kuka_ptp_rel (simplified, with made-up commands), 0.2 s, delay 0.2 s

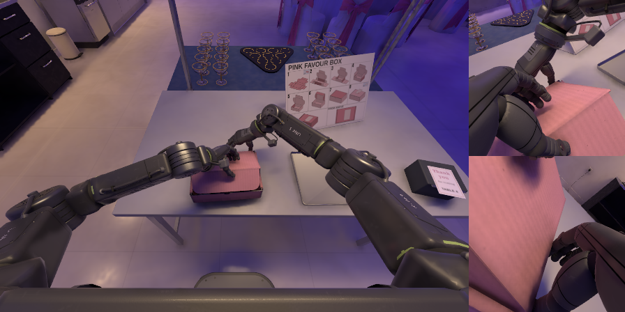R joints 59 16 -66 53 -84 64 110, 578 -23 843, 0 7 -100, -2 100 7, 58, tips 10 4 105, 16 74 106, 4 76 105, -10 77 102, -23 78 90. L joints 45 39 -66 122 31 -61 78, 452 0 932, -7 -49 -87, -99 16 -2, 52, tips 11 -8 105, 18 -72 105, 3 -72 105, -11 -72 102, -23 -74 92. Torso joints 753. Base. Head 0 53. Camera 129 1 1415, 60 0 -80, 0 -100 0

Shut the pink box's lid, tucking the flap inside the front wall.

R: GRIP(60.9)
L: GRIP(37.6)
L: SET_thumb({thumb_x 1.1, thumb_y 0.4, thumb_z -0.1})
